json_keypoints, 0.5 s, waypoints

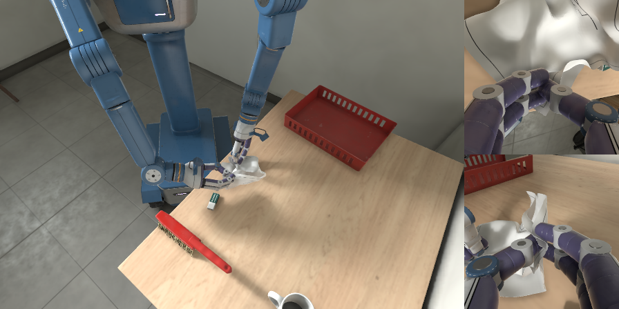R 544 190 80, 5 95 -31, 100 -5 1, 0, tips 0 -6 145, 12 2 146, -12 3 148. L 450 228 46, 38 -29 -88, 69 -54 48, 0, tips 0 5 144, 12 -1 146, -12 -2 145. Camera 997 153 799, -60 6 -80, 13 99 -2
{"right": {"points": [538.1, 75.9, 117.8, 533.5, 190.2, 80.4, 553.5, 189.3, 80.5], "thumb": [0.0, -5.6, 145.5], "index": [11.5, 1.7, 146.3], "middle": [-11.5, 3.3, 147.8]}, "left": {"points": [404.6, 262.6, 151.3, 457.2, 222.8, 50.6, 443.3, 233.6, 41.0], "thumb": [0.0, 4.7, 144.2], "index": [11.5, -0.7, 145.8], "middle": [-11.5, -1.8, 145.0]}}

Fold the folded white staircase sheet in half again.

{"right": {"points": [537.9, 76.0, 118.0, 533.7, 190.3, 80.4, 553.6, 189.3, 80.5], "thumb": [0.0, 14.5, 133.9], "index": [11.5, -11.3, 138.4], "middle": [-11.5, -15.3, 138.1]}, "left": {"points": [400.1, 273.7, 153.6, 450.5, 232.2, 52.5, 436.9, 243.5, 43.1], "thumb": [0.0, -3.3, 140.0], "index": [11.5, 5.8, 142.3], "middle": [-11.5, 3.0, 142.8]}}
